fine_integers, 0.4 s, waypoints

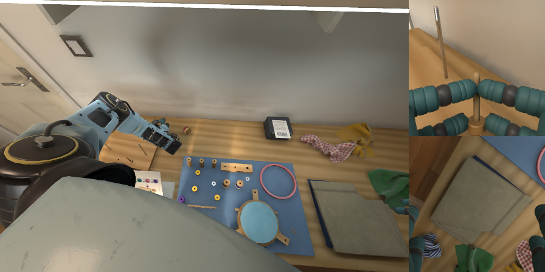R 378 -440 322, 0 0 -100, 50 87 1, 112, tips 19 -66 131, 19 66 131, -19 66 131, -19 -66 131. L 424 514 79, 37 87 -31, 92 -38 5, 0, tips 19 8 108, 19 -8 108, -19 -15 109, -19 15 109. Base. Head 29 57. Camera 114 33 750, 47 26 -84, 48 -88 0
37801,-44008,32248,8070,30335,77,11170,1857,-6587,13115,1857,6573,13120,-1857,6572,13121,-1857,-6573,13120,42433,51386,7919,-17515,-12185,-13160,0,1857,801,10817,1857,-774,10776,-1857,-1477,10863,-1857,1492,10883,0,0,0,4999,10005

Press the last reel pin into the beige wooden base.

37779,-43985,32249,8068,30328,80,11170,1857,-6583,13117,1857,6567,13123,-1857,6567,13123,-1857,-6567,13123,42898,52795,7767,-17609,-10321,-14348,11,1857,798,10810,1857,-798,10803,-1857,-1350,10801,-1857,1263,10806,-11,4,0,4994,9979
